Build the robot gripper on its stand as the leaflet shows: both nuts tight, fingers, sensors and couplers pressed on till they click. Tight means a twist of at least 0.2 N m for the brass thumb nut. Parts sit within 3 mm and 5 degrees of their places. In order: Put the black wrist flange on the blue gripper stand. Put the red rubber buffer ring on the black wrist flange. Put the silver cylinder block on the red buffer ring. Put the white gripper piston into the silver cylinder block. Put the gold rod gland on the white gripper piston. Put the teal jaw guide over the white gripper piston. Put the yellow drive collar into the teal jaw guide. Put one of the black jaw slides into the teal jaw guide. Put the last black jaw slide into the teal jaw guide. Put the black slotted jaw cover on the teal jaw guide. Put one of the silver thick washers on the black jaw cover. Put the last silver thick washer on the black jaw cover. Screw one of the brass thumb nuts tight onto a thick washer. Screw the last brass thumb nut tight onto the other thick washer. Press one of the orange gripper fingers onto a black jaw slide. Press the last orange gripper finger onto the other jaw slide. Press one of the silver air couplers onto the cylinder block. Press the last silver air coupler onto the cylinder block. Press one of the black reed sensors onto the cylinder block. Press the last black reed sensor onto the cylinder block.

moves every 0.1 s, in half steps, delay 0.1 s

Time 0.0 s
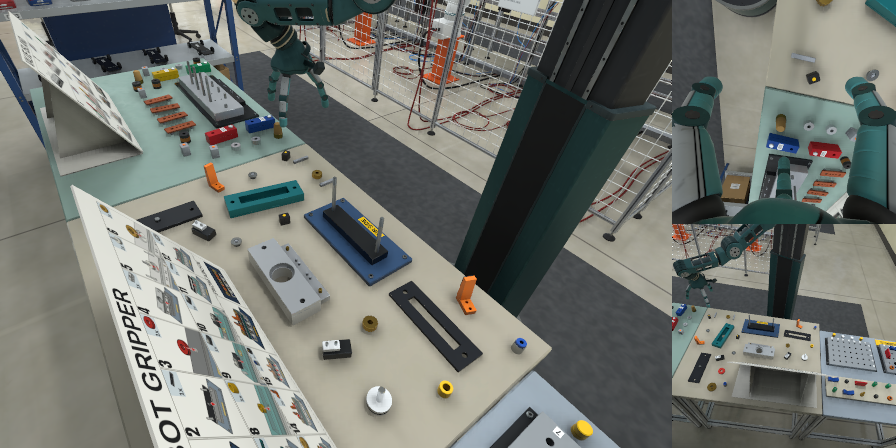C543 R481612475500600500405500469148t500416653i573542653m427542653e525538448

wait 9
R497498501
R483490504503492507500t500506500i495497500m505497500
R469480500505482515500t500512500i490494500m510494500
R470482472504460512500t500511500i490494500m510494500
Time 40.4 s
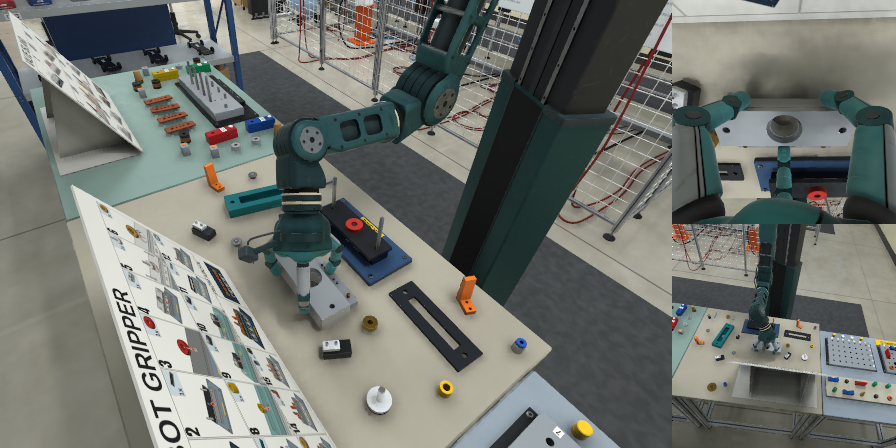C543 R494634352500600500493500600082t500452653i544525653m458525653e546573409

Rt500507496i490494493m507496495
R500498500500498500500t500508499i489494498m512493498
R500498500500500500500t500520497i476486495m528484494
Rt500530491i465480487m540477484
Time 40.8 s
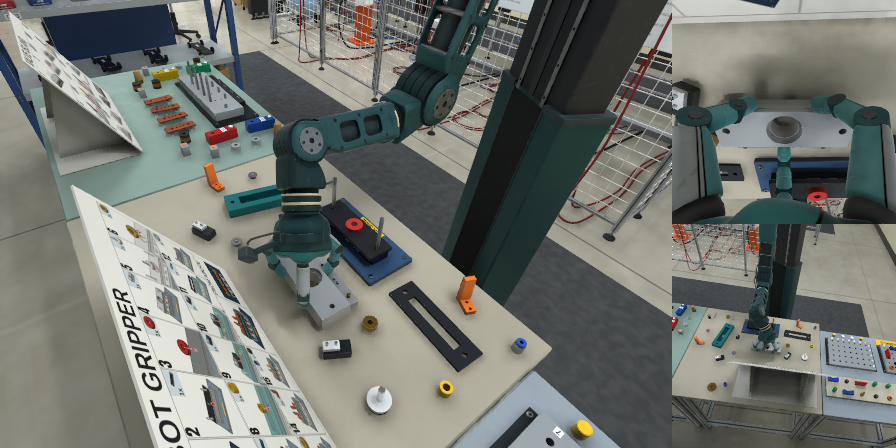C543 R494634352500600500493500600069t500459651i535520650m459524651e546573409

Rt500528490i466481485m541476482
R504498501t500527489i467481483m546474478
R502490501t500521491
R502482501i474485485
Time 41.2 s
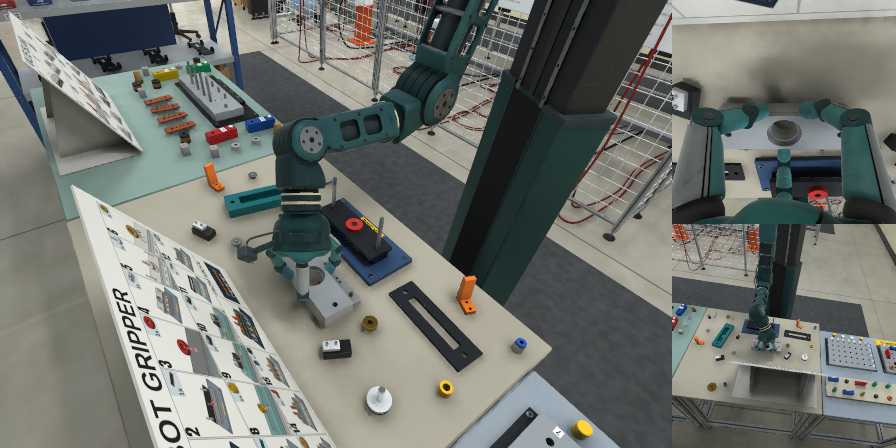C543 R495633352500600500494500600054t500474648i524514649m455526652e546573409

R500466500m550471477
R498456499500500500500
R498464499
R500480500
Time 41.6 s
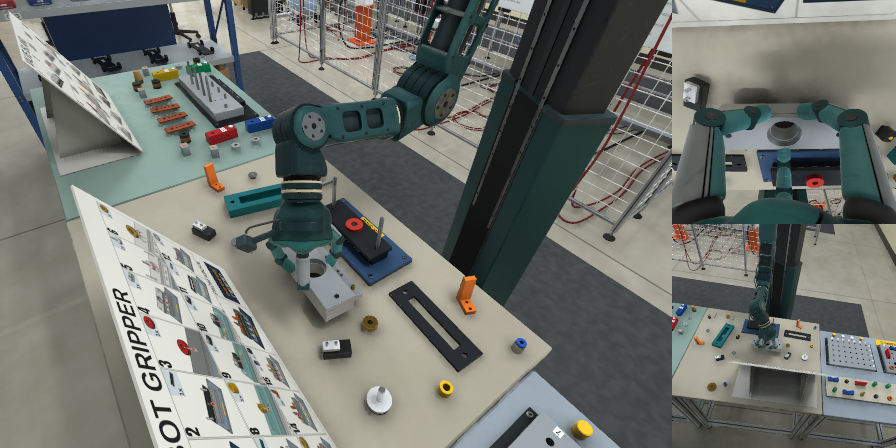C543 R494627352500600500494500600053t500475647i522513648m454527652e547573409

hold
hold
R504476506501498498500
R509452515
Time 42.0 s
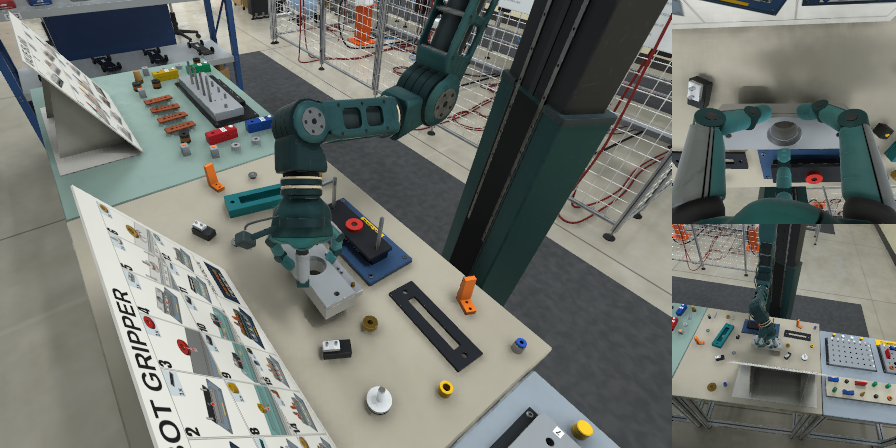C543 R495625352500600500493500600053t500475647i522513648m454527653e547573410

R513426520503496499500
R517410526503494497500
R521400534
R526404543503496497500
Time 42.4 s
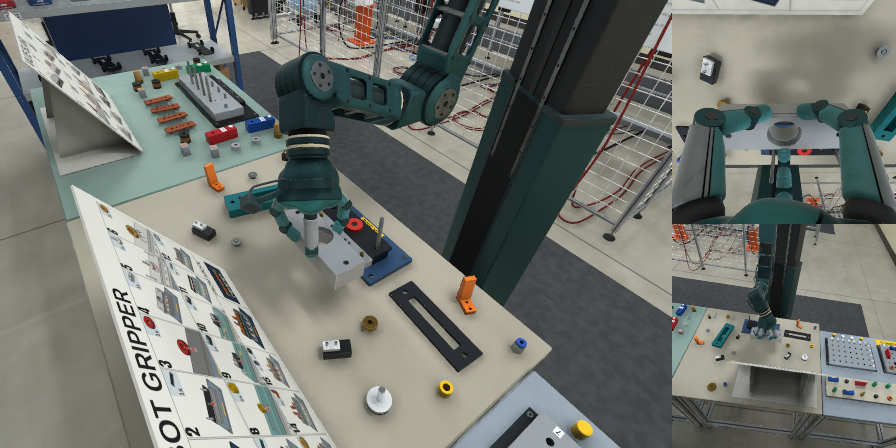C543 R498608358500600501490499600053t500475647i522513648m454527653e547573411

R537424558
R546448573
R552474584501504496500
R551494583499506497500
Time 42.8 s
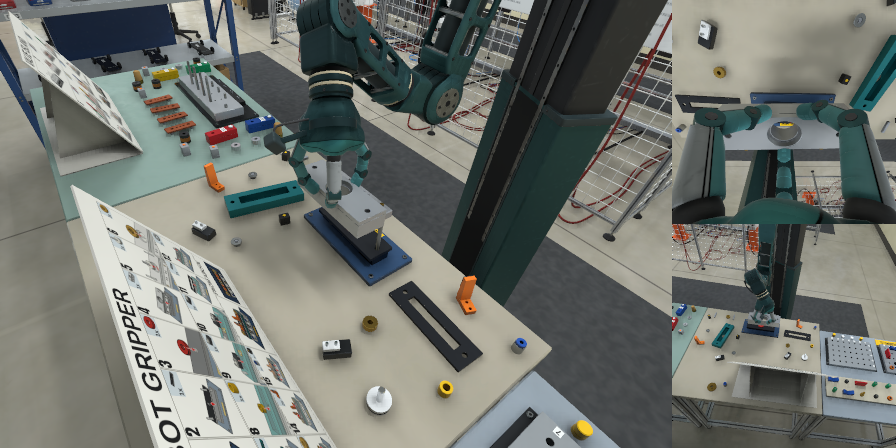C543 R507596373500600501490499599052t500475647i522513648m454527653e553576417

R538516561501504496500
R524528536506500496500
R513524516506498496500
R506512507
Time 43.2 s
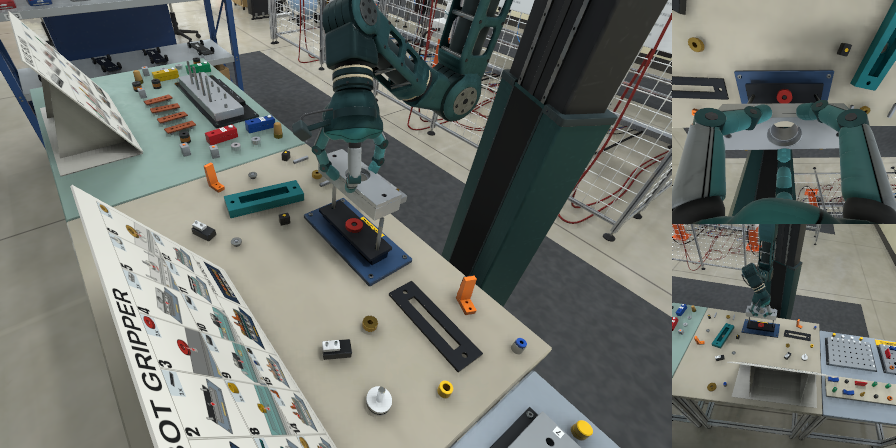C543 R513601382502600502491498600052t500475647i522513648m454527653e562577422

R501502503
hold
R501494503503500499500
hold
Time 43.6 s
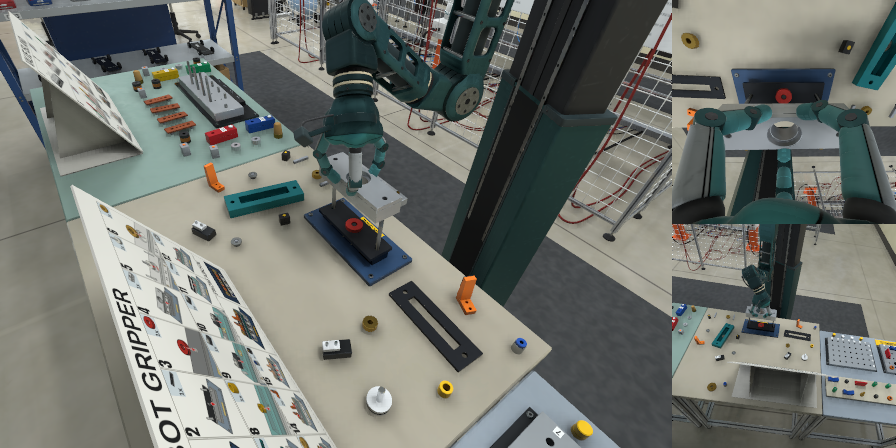C543 R514602383502600503491497600052t500475647i522513648m454527653e563577423

R500496500501500498500
R501496498
hold
hold
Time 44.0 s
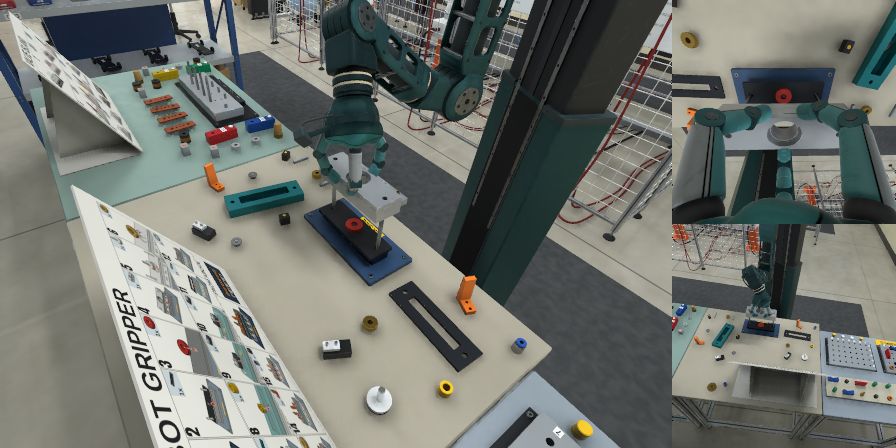C543 R514602383502600503491497600052t500475647i522513648m454527653e562577423

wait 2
R501502503502500501500
R501508503
R502506501502498501500
R500500500
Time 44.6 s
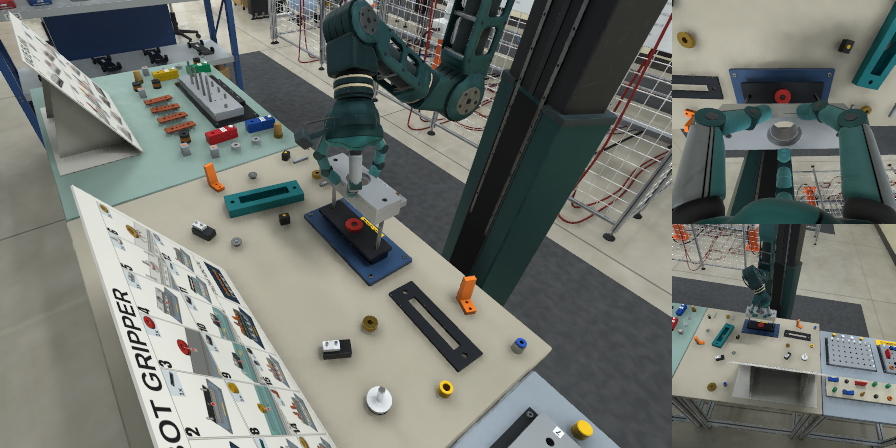C543 R514604383502600504490496599052t500475647i522513648m454527653e564577423

R500500500
R500502500
R500502500
R502502501
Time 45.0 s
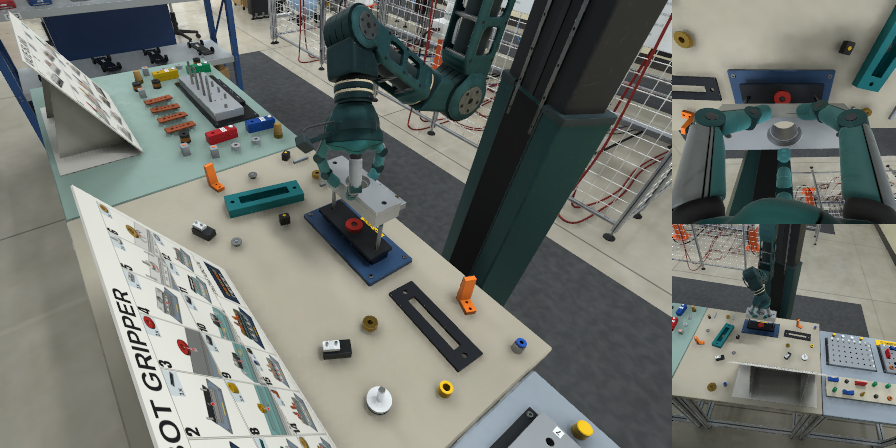C543 R513605383501600504490496599052t500475647i522513648m454527653e564577423

R502504501
hold
hold
R500496500
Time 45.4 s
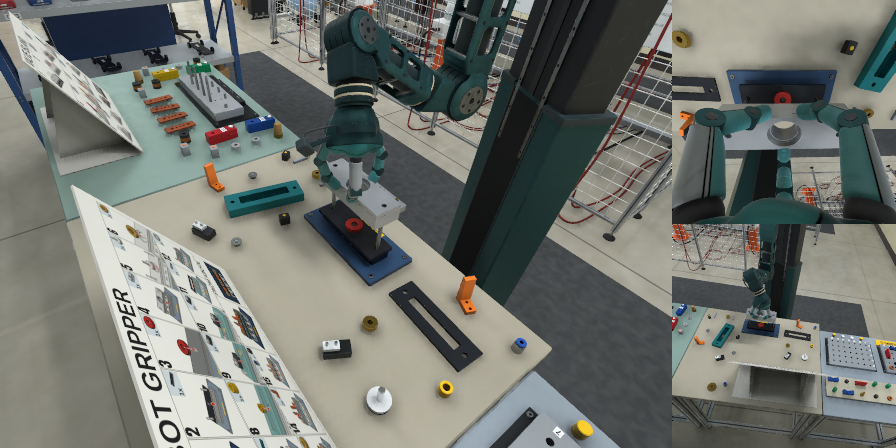C543 R514606383501600504490496599052t500475647i522513648m454527653e565577424

hold
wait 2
R499506502
R501516503
R502524501
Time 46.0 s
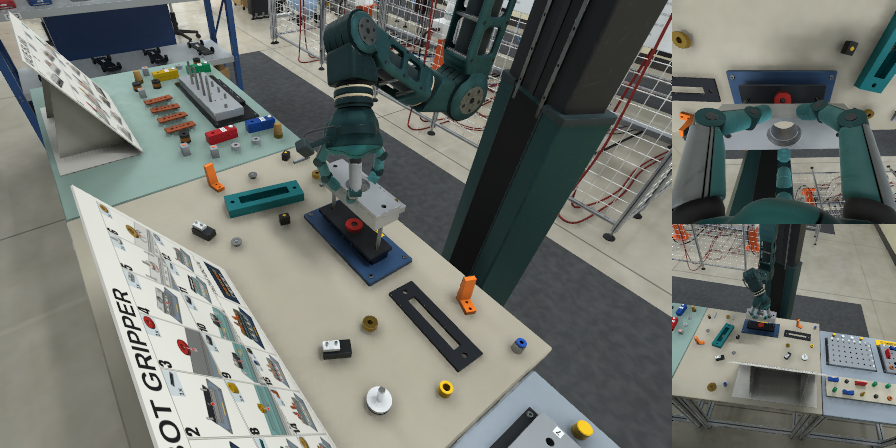C543 R514608383501600504490496599052t500475647i522513648m454527653e566577424

R500526500
R500526500
R500524500
R501526503
